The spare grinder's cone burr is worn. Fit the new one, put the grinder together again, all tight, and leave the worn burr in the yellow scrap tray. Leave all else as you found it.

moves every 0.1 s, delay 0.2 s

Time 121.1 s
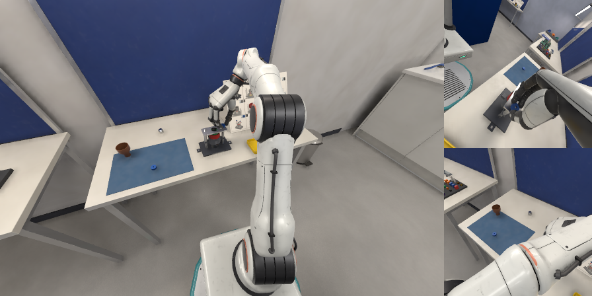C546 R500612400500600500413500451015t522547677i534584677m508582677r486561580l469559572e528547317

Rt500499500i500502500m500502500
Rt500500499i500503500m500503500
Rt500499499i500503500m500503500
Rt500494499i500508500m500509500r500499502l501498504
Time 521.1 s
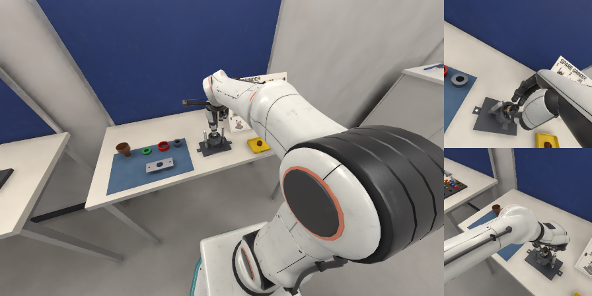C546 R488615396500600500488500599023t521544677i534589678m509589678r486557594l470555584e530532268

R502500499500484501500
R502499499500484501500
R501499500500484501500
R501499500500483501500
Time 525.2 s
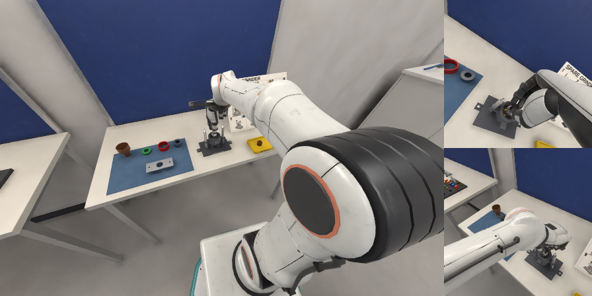C546 R489616396499600500477499597008t521550676i534580678m509580678r486559580l469559572e530532268

R500500499500519499500
R500500499500521499500
R500500500499524499500
R500500500499526500500
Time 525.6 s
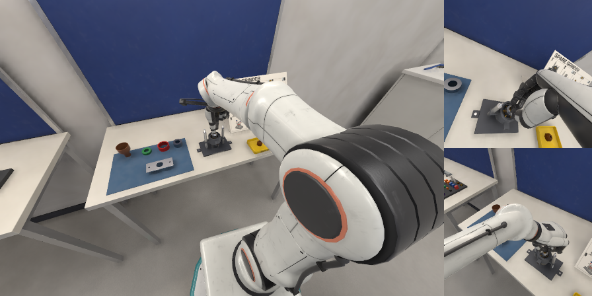C546 R489616396499600501508499600008t521551676i534580678m509580678r485560579l469559572e530532268

R500499500500524499500
R499499500500519499500
R499500500499512499500
R500499500499505500500
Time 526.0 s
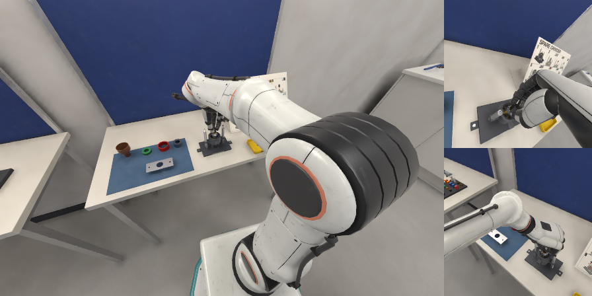C546 R489616396500600501543499590008t521551676i534580678m509580678r485560579l469559572e527532273

Rt502526491m499485493
hold
hold
Rt501513496i499494498m500493497
Rt500500499i500499500m500499500
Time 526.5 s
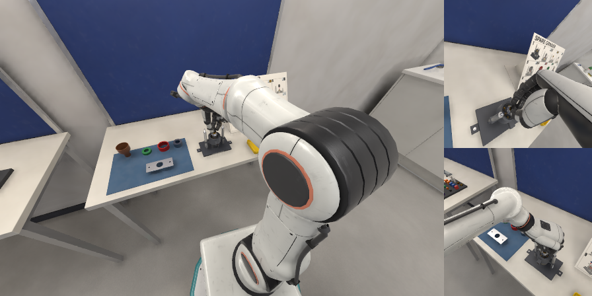C546 R489616397500600501550500587008t521550676i534580678m509580678r485560579l469559572e525532275

Rt500499500i500501500m500501500
Rt500499500i500502500m500501500
Rt500499500i500502500m500502500
Rt500498500i500503500m500503500
Rt500494500i499507500m500508499r500500504l501498505
Rt500496500m500508499r500498505l500498505
Rt500498500i500504500m500504499r501496506l501497508
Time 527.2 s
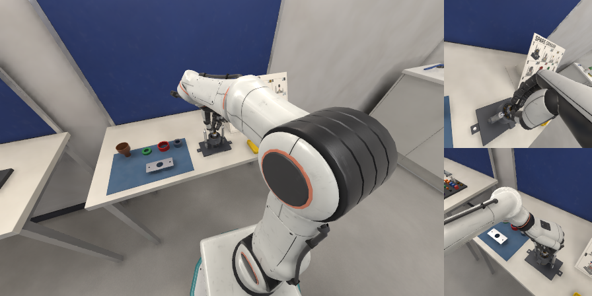C546 R488616397500600501550500587015t521547676i534583678m509584679r485560579l469559572e525532276

Rr500498507l500499505
R501500499500497500500m500498500r500499506l500500504
R501499499500491500500r500501505l500500502
R501499499500484500500r500500503l501500502
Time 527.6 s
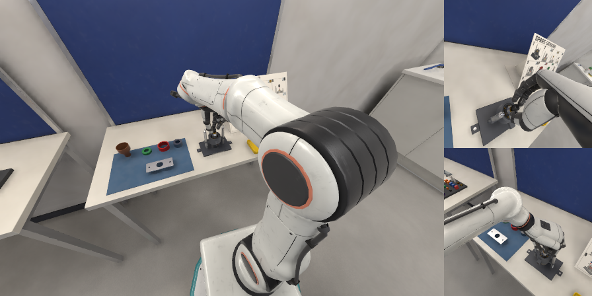C546 R488616397500600501549500587025t521543676i534589678m509591677r486557587l469556580e525532276

R501499499500478500500r500500503l501500502
R501499499501475501500l501500502
R502499499501475501500l500499502
R502498500501478501500l500499501
